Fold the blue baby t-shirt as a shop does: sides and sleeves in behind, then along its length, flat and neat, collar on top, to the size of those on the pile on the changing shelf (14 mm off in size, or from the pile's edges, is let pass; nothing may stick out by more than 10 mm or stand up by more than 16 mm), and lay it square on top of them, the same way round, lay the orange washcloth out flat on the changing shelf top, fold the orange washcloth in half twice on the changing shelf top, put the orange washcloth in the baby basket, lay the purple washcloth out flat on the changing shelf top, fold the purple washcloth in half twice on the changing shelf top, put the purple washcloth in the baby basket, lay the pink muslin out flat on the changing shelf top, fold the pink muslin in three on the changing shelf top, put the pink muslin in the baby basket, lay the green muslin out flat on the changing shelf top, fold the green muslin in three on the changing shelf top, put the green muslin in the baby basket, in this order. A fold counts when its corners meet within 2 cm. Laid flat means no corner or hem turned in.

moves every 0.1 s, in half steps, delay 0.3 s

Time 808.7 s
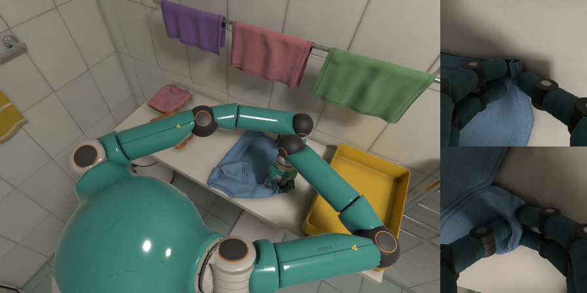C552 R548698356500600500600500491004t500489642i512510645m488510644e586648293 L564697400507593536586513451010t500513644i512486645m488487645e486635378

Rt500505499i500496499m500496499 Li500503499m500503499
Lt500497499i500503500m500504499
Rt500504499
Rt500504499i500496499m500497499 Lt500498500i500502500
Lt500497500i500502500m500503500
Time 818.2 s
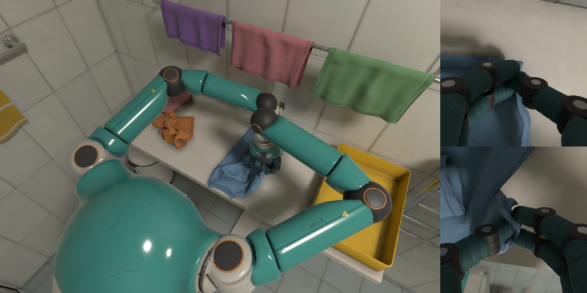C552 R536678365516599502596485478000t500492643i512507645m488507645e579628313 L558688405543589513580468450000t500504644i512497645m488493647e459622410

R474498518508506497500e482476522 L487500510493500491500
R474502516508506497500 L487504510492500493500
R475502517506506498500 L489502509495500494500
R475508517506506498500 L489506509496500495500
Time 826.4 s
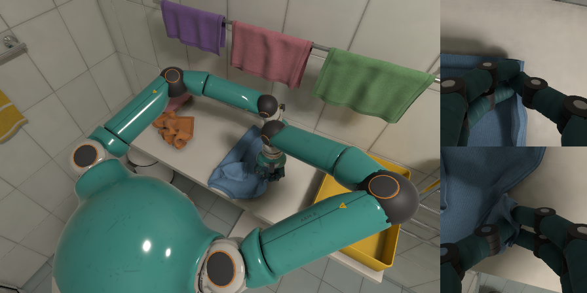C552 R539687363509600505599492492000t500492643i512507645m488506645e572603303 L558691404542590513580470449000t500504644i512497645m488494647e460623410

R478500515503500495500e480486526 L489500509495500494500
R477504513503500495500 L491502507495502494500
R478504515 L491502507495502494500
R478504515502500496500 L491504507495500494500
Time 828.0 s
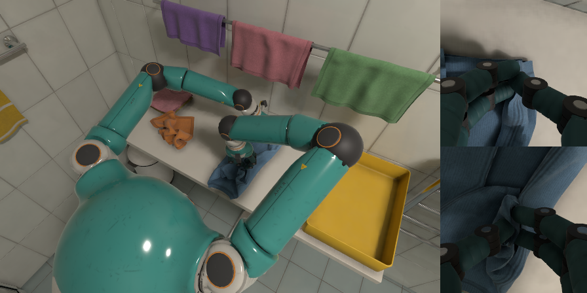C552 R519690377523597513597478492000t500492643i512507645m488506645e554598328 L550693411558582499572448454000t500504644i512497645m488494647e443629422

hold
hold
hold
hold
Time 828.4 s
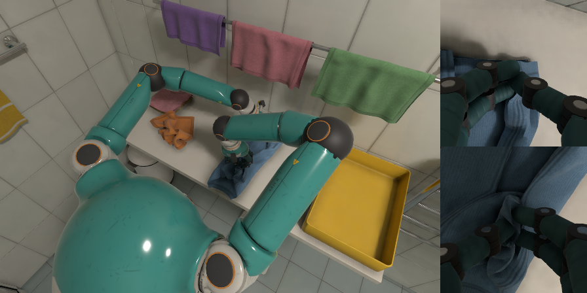C552 R517690378524596513597477491000t500492643i512507645m488506645e553598329 L549693412559581498572447455000t500504644i512497645m488494647e442629423

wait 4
R497502505498500504500 L498500501502500506500
R493504511496500508500 L498502501505500509500
R494506512495502509500 L498502501506500511500
R496504511495502509500 L497504500506500511500
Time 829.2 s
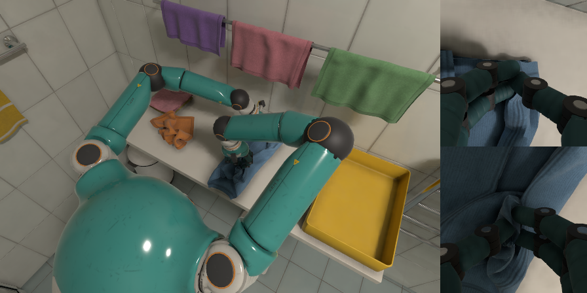C552 R517691378523596513597478491000t500492643i512507645m488506645e553598329 L549694412557582499572448454000t500504644i512497645m488494647e443629422

R498504507496500508500t500504499i500497499m500498499 L497502500507500509500t500496498i500501499m500506497
R498502504496500508500t500498501i500503501m500503501 L500502500507500509500t500502500i500496501m500500499
R498502501496500508500t500494502i500506501m500507502 L500502500507500512500t500509502i500490502m500494500
R500502503498500507500t500492502i500507501m500508502 L500502500507500512500t500508502i500493502m500495500
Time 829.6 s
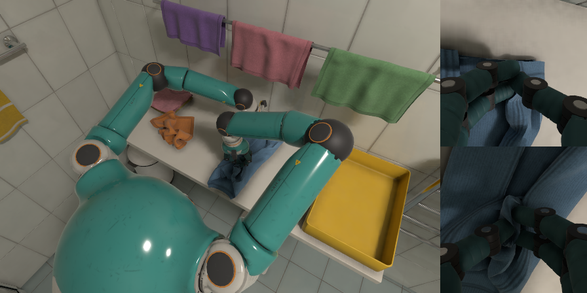C552 R516692380517598509598484491000t500492643i512507645m488506645e555601330 L548694412551586503576456452000t500504644i512497645m488494647e446627421

R500502503498500507500t500492501i500507501m500507501 L500500500507500512500t500511501i500491501m500491500
R498502504498500507500t500495500 L498500501507500512500t500505500i500496500m500496500
R495502509498502507500i500503500 L497502502507500512500t500505500i500495500m500495500
R491500517t500499500m500502500 L495502504506500511500i500496500m500496500
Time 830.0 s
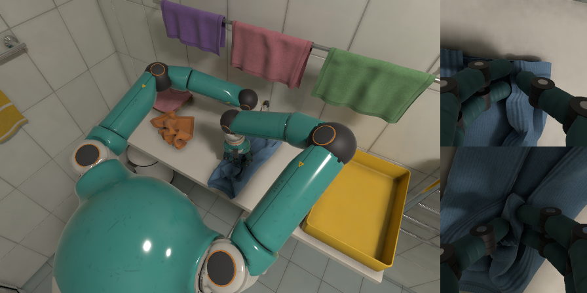C552 R516692381512599507599489492012t500485646i512514647m488514647e557603329 L548695412544590507579465450008t500513646i512488647m488488646e450625418

R486500527500500503500 L492500506506500511500
R482502532501500504500t500499500i500501500 L489498509507500509500t500502500i500498500
R482502535499500506500m500501500 L488498507507500509500
R483500534t500499500i500501500m500501500 L489498506506500511500t500502500i500498500m500499500
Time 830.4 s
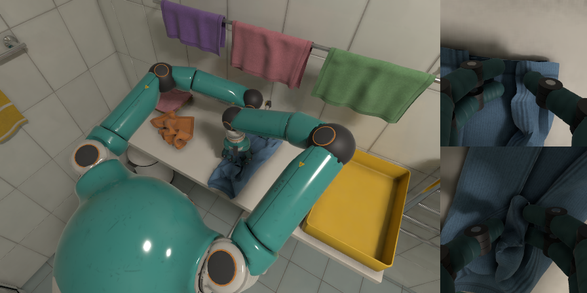C552 R514692385508599506599492491017t500482645i512517647m488517647e556605332 L547695413536593512582475448018t500518646i512483647m488483646e453624416

R487500526501500504500 L489498506506500511500m500499500
R491500517501498504500t500498500i500502500m500502500 L489496506505498509500i500498500m500498500
R493494508500490503500 L492492506507498505500t500501500
R496484501500484500500t500498500i500502500m500502500 L492486503508500504500t500501500i500499500
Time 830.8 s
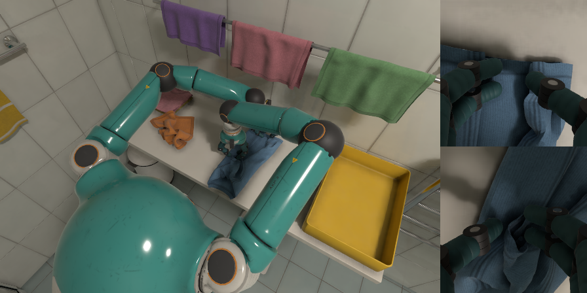C552 R510693391505600506599496491019t500481645i512517647m488518647e553608336 L544695415529594516583483447022t500520646i512481647m488482646e454623414

R499472496500482500500e500484490 L493478501507500502500m500499500
R499462493499480498500t500498500i500502500m500502500 L492468499506500501500t500501500i500499500m500499500
R497454490499480498500 L492462499507500502500t500501500
R496454488500480500500t500499500 L493462498m500499500
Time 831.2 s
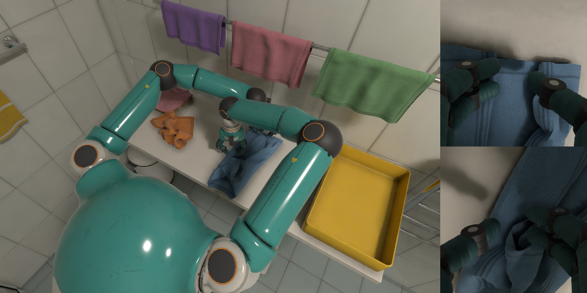C552 R509690392503600506600497499023t500479645i512519647m488519647e553608336 L543692416526594521584488447024t500521646i512480647m488480646e454621413

R498470491500488500500 L498474497503500500500
R498490497
R500500500
hold
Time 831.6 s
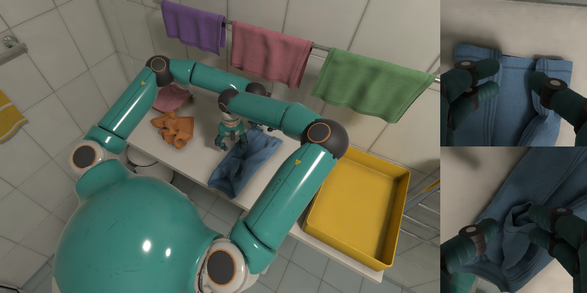C552 R509681390503600506599496513026t500478645i512521647m488521647e554604333 L541685415526594524584491447025t500522646i512479647m488479646e453616412

hold
R500500500
R506498498500492497500 L498500501
R517496496502478496500 L495500504
R526492497502468496500 L494498505
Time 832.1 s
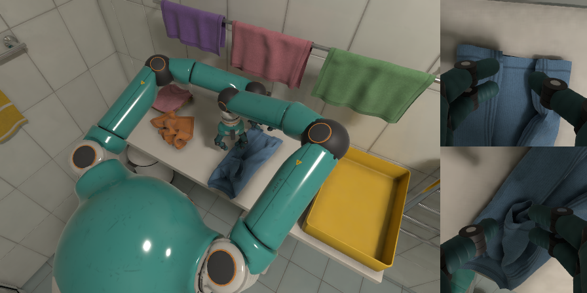C552 R509681390503600506599496514026t500478645i512521647m488521647e554603332 L541684415526593525584491447026t500522646i512479647m488479646e453615412

R529492495502464496500 L494498505499500498500
R529492495503464495500 L494498505
R527494496503464495500e517498479 L494498505
R529496498502464496500 L494498505500500497500
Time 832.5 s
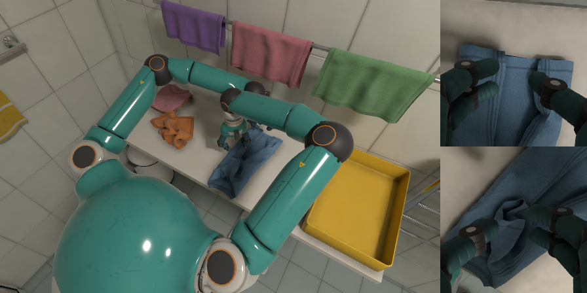C552 R512680389505600507596493527026t500478645i512521647m488521647e556604331 L540684416526593525584491446026t500522646i512479647m488479646e452615413

R527494499502464496500 L494498505
R527494499503464495500 L494498505
R527498499503466495500 L494498505
R527498499502466496500 L494500505499498498500
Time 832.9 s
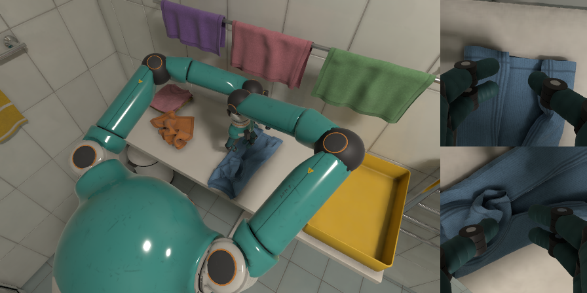C552 R518678388506599511585489552026t500478645i512521647m488521647e560604326 L539684417527593524584489446026t500522646i512479647m488479646e450615414

R528496500502464496500 L492500503e493492501
R527498502503464495500 L492500503499500498500
R527498502503464495500 L495498504
R525498503503466495500e515504480 L494500505
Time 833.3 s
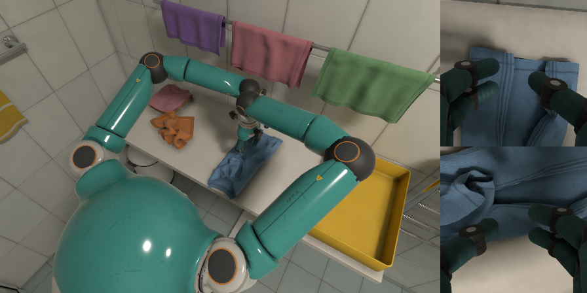C552 R525677388506599515565485574026t500478645i512521647m488521647e566607321 L537684418528593524584488447026t500522646i512479647m488479646e448614415

R527500504505466496500e513506482 L494500505500500497500
R525500503502464496500e513506482 L494500505
R525500503502464496500 L494500505
R525498506503464495500 L494498505499500498500
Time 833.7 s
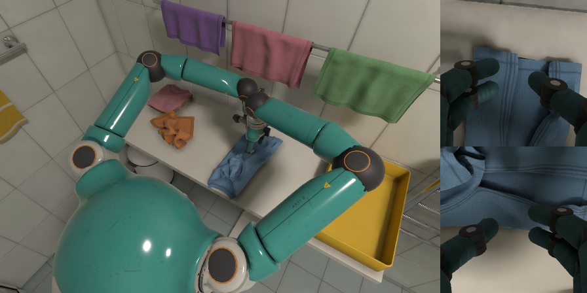C552 R530677389506598519546481587026t500478645i512521647m488521647e568608318 L536683419529593524584488447026t500522646i512479647m488479646e446613415

R523502507504466492500 L494500505
R523502507504466489500 L494500505
R523502507503466488500 L492500503
R525502508503468488500 L492500503
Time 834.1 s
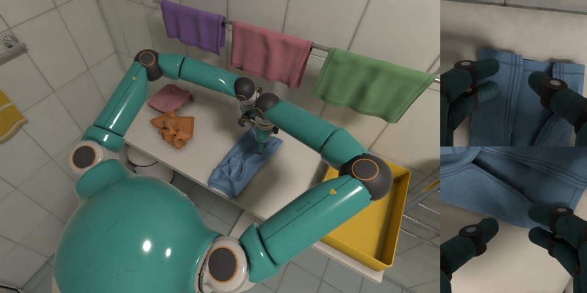C552 R535677389504597522521478595026t500478645i512521647m488521647e571610314 L535683420530592524584486447026t500522646i512479647m488479646e444613416

R525504508504468489500 L494500505500500497500
R525504508504466489500 L494500505
R524506511503466488500e504500492 L494500505
R524506511503466488500e505502491 L495500504
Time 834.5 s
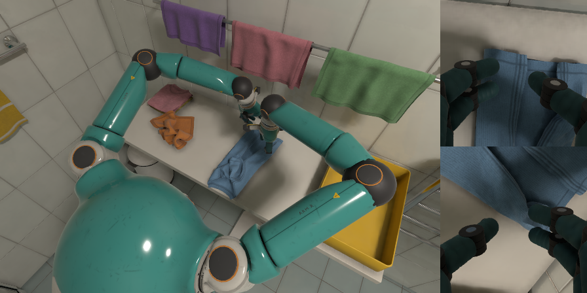C552 R541677391507596526491475596026t500478645i512521647m488521647e574613312 L533683421531592523584486447026t500522646i512479647m488479646e442613417

R524506511504466489500e507508492 L494500505
R524506511504468489500 L492500503499500498500
R524508514504468489500 L492500503
R524508514504466489500 L494500505
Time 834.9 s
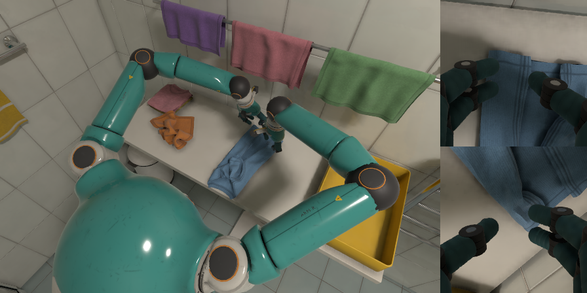C552 R547679394508595530465475590026t500478645i512521647m488521647e575614310 L532683422532592523583485447026t500522646i512479647m488479646e440613418

R524510514503466488500 L494500505502500499500
R524510514503466488500 L495500504
R522510515504466489500 L494500505499500498500
R524510517504466489500 L494500505
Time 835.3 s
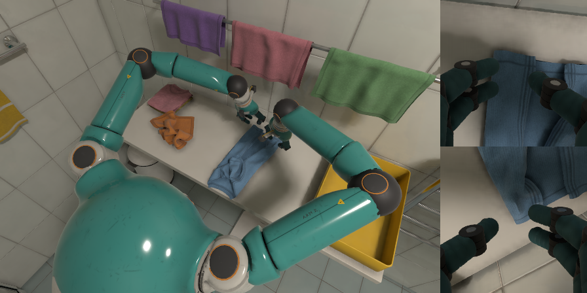C552 R551680396508594534444476579026t500478645i512521647m488521647e576616309 L531683423532592523583484447026t500522646i512479647m488479646e439613419

R524512517504466489500 L492500503
R518508513504474492500e502504499 L494500502
R509504505502488496500
hold
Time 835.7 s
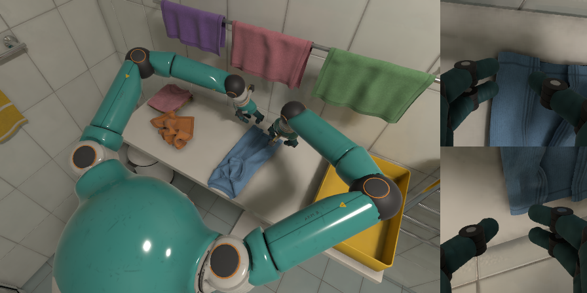C552 R557682400507592538422481560026t500478645i512521647m488521647e578620308 L529683424533591523583483447026t500522646i512479647m488479646e437613420

hold
hold
R484496492498484497500t500499500i500501500m500501500 L484498487493486498500t500501500i500499500
R466490486496470495500t500497500i500503500m500503500 L466496473485472497500m500499500
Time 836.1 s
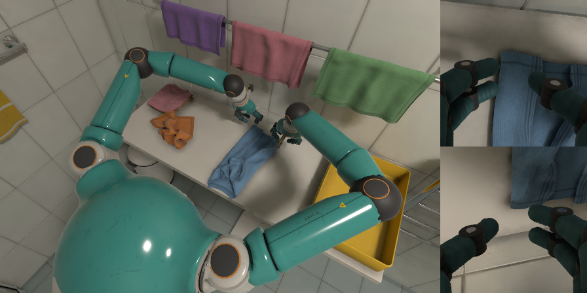C552 R559683401506591540417483552026t500478645i512521647m488521647e578619308 L529683424533591523583483447026t500522646i512479647m488479646e436613420

R457486481496464495500 L457492465479466496500
R459488481496464495500t500497500i500503500m500503500 L461494464478468497500t500501500i500499500
R461492480496464495500 L464496465479468499500e477486500
R464494480496462495500t500498500i500503500m500503500 L465498466479466499500i500499500m500499500e476484499
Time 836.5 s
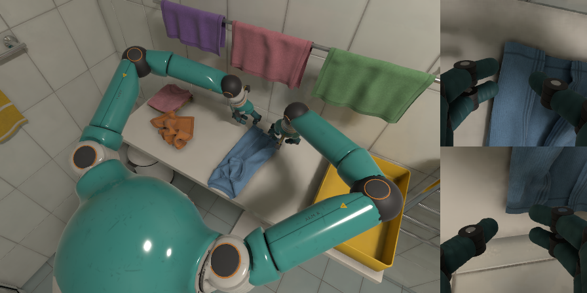C552 R555682400504592539411485543028t500477645i512522647m488522647e578619308 L525683422532592521588479457027t500522646i512479647m488479646e434612420

R463494479496462495500 L467498465480468498500
R464496477496464495500t500497500i500503500m500503500 L467500465479468499500t500501500i500499500m500499500
R464496477496464495500 L469498464478468497500
R467498478496464495500t500497500i500502500m500502500e499494498 L470498465480468498500i500499500m500499500
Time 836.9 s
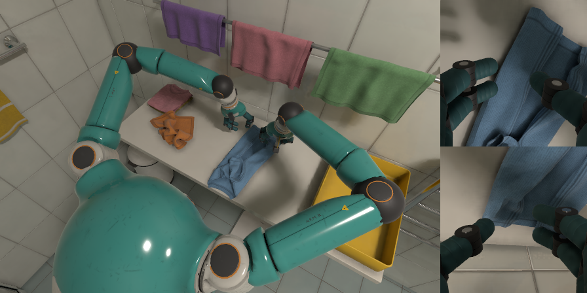C552 R547680396497593537402489518034t500474645i512525647m488525647e578618306 L517682414530594514595473484028t500523646i512478647m488478646e428609421

R466500476495464497500e498496501 L471498464479468499500
R467498475495464497500t500498500i500503500m500502500e498496501 L471498464479468499500t500501500i500499500m500499500
R470500472496464495500t500498500 L473500463479468499500
R473500473496464495500t500498500m500502500 L474500464480468498500
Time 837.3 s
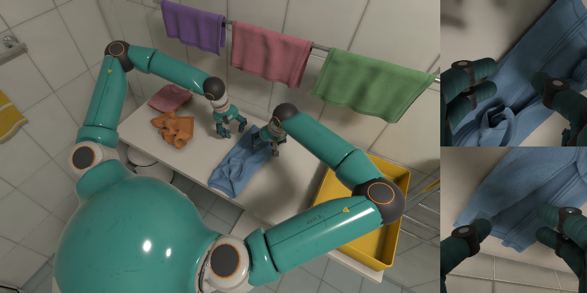C552 R539679391491594533401494491040t500471645i512528647m488528647e578618306 L510681406529596507595471511030t500524646i512477647m488477647e422608421

R471504470496466498500 L476502460480470501500
R469506468498468501500t500499500i500501500m500502500 L476504457479470506500
R469510461500470503500t500499500 L478508453479472509500
R469514458500470503500t500498500i500502500m500502500 L482512448479474509500e509494495
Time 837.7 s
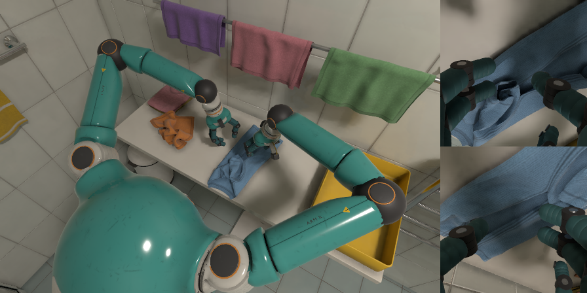C552 R531679384486596526408496462045t500468645i512531647m488530647e578618306 L503681397529596498588474541032t500525646i512476647m488476647e417607421

R468518459500470503500e504504489 L483514447479474509500e511492494
R469520461500470503500i500502500m500502500 L486516450481472508500
R473522466500470503500t500499500 L488518456481472508500
R478522472500470503500t500499500i500502500 L490518462479474509500
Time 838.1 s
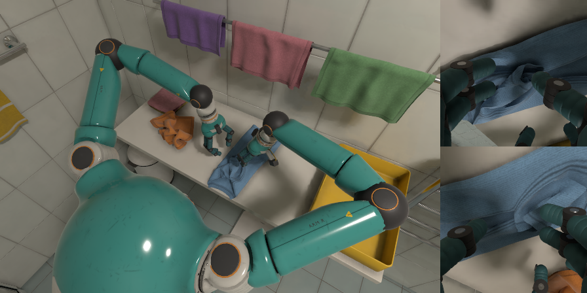C552 R525681377480595522417495444047t500467645i512531647m488532647e579620304 L499683388525596491579485559032t500525646i512476647m488476647e417606421

R484524480500470503500t500499500 L493520472479474509500
R489524486500472503500t500499500 L496520483481474508500
R495522494500482500500 L498522491488484504500
R499522498 L499522498496494501500
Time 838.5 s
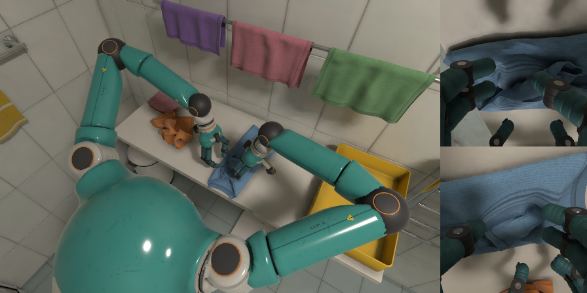C552 R518687369473595516434494425050t500466645i512533647m488533647e581623303 L496687377521596480564502577032t500525646i512476647m488476647e420607421

R500522500500498500500 L500522500
R500524500 L500524500
R500526500e499506506 L500528500
R500524500 L500526500
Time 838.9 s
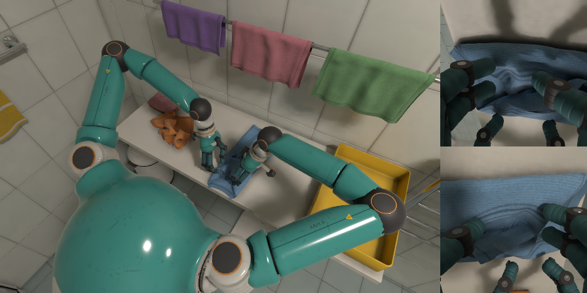C552 R517692367472595513443494418051t500465645i512534647m488533647e581626304 L495692375521595475555509583032t500525646i512476647m488476647e421610422

R500514500 L500516500
hold
hold
hold
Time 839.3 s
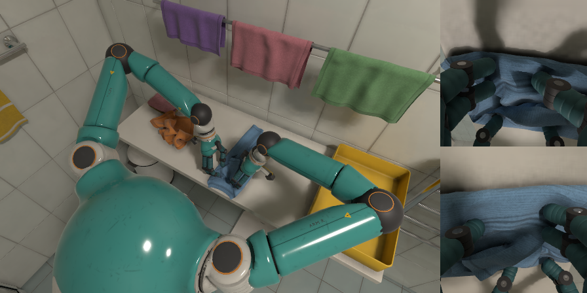C552 R517696367471595513443494418051t500465645i512534647m488533647e581627305 L496697375521595475556509583031t500525646i512476647m488476647e422612423

R503502498 Lt500501500
R506502495
R509504493t500499501
R511504494 Li500499500
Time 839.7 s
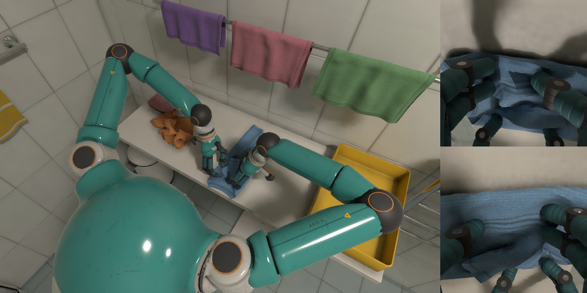C552 R517697367471595513443494418051t500465645i512534647m488533647e581627304 L496697375521595476555509583031t500524645i512476647m488476647e422612423

R511504494
R511504494 L498506501
R509504493
R509502493t500499500
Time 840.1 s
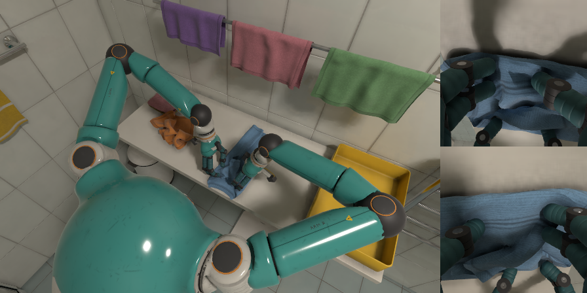C552 R518697366471595514443495418051t500465646i512534647m488533647e582627303 L496697375521595476555509583032t500525645i512476647m488476647e422612423

R509502493 Lt500502501
R511502494
R511502494
R508502494
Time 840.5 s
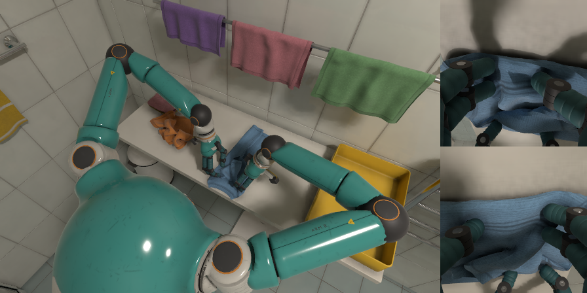C552 R521697365471595513443494418052t500465646i512534647m488533647e583627300 L496697376521595476556509583031t500524645i512476646m488476647e422612423

R505502496i500500499
Lt500502501
hold
hold
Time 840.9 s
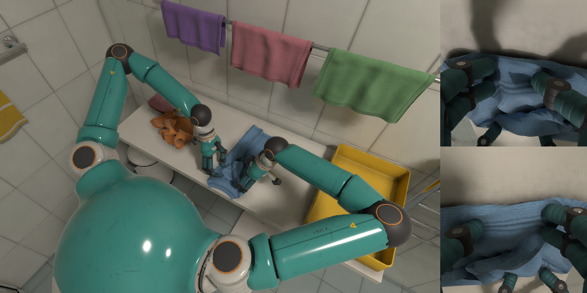C552 R522697363471595513443494418052t500465646i512534647m488533647e583628298 L496697376522595476556509583032t500525645i512476646m488476647e422612423

L500486500t500501501i500501500m500501500
R500504500i500500501 L503466500i500499500
R500504500t500499500 L507460502t500495498i500503499m500504499
Rt500499499 L510468503t500490497i500507499m500507499
L521476504497494500500t500488496i500509498m500508498
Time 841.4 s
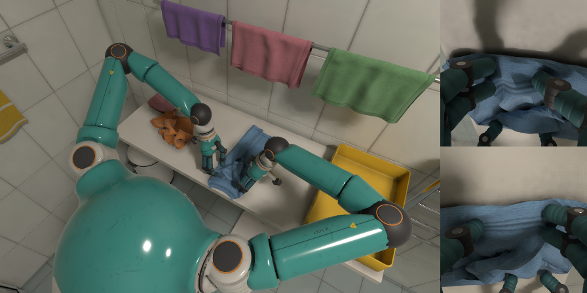C552 R522697364471595513443494418052t500465646i512534646m488533647e583628298 L496693376521595476555509583032t500526646i512476646m488477647e421610422

R500504500 L529484505492488499500t500498501i500503501m500503501
L541490503490486497500i500499501m500499501e520500497
R500504500t500500501 L551492503490486497500t500500501i500501500m500502500
L555494502492486499500t500501500i500499500m500500501
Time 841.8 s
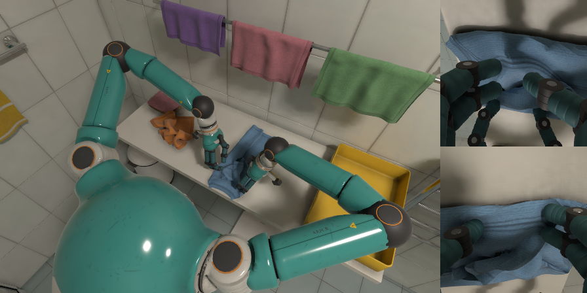C552 R522697363471595513443494418052t500465645i512534647m488533647e583628298 L499688376522594475553510584016t500515643i512483645m488483645e421609422

L551498500492488499500t500497499i500503499m500503499
L550504499494492499500t500499501i500502501m500501501
L547510495t500499500i500501500m500502499
Ri500501500 L539516494t500495498i500504499m500505498
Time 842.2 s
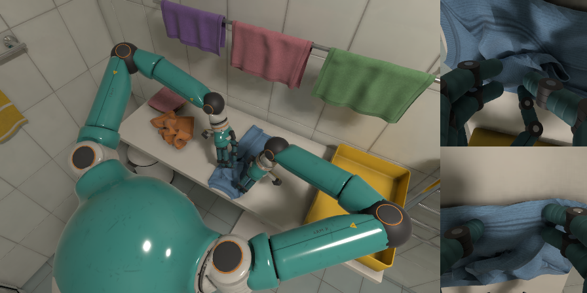C552 R522697364471595513443494418051t500465645i512534647m488533647e583628298 L511687376526592470544517588017t500517645i512482646m488484647e429611421

L529520495500500497500t500499500i500501500m500501500
Rt500499501 L516524498t500496499i500503499m500503499
L504526499t500494498i500505499m500505499
L500524500t500502501i500499501m500498501
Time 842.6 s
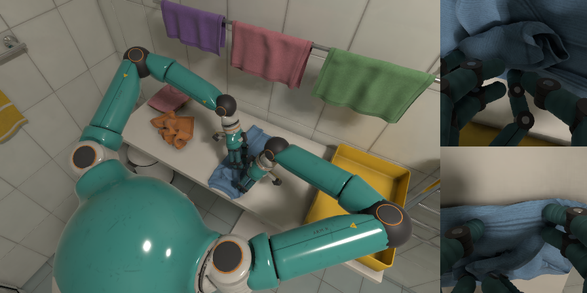C552 R522697364471595513443494418051t500465645i512534647m488533647e583628298 L519689375526592469542518589011t500514644i512485646m488487645e436613420

Ri500500499 L498520501
L496510501i500497501
L491504502
L483502504
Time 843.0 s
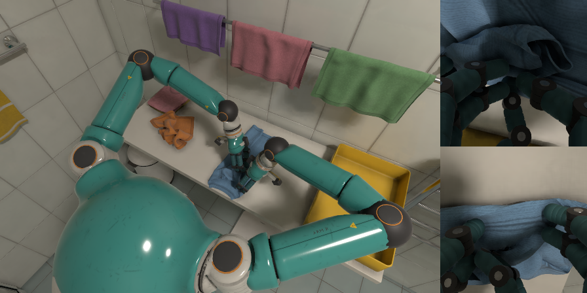C552 R522697364472595513443494418051t500465646i512534646m488533647e583628298 L520695375527591469542517589010t500514644i512486646m488487646e439616420

Ri500500501 L477502506
L472500507
L469500507
L469500507
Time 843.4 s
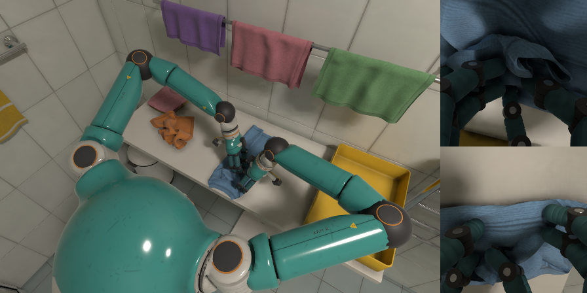C552 R522697364472595514443495418051t500465646i512534646m488533647e583628298 L516695376527591470542517589013t500515645i512485646m488485647e436615421

Rt500498500 L472500507
L474500506
L477500503
L478500505
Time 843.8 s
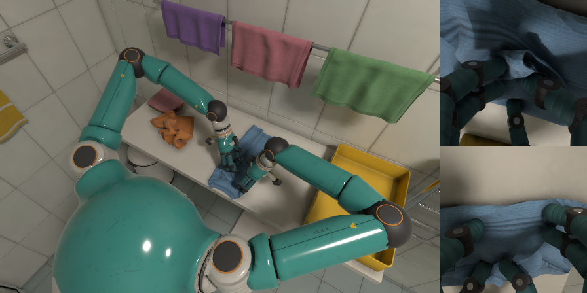C552 R522697363472595514443495418051t500465646i512534647m488533647e583628298 L511695377527591470542517589013t500515645i512485646m488485647e431615422

L477500503e482490499
L478500505e480492501
L480500503
Rt500499500 L478502505
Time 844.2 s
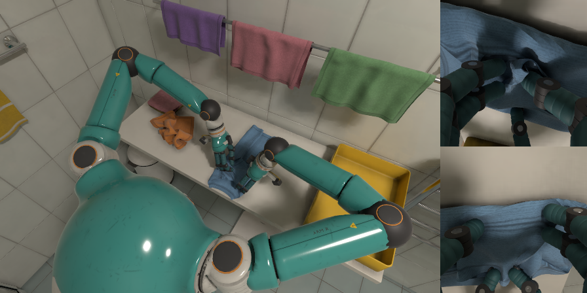C552 R522697363472595513443494418052t500465645i512534647m488533647e583628298 L506695378527591470542517589013t500515645i512485646m488485647e426614423

L479498506t500502500i500499500m500499500
L482492507
L482486507t500502500i500498500m500498500
L482476507
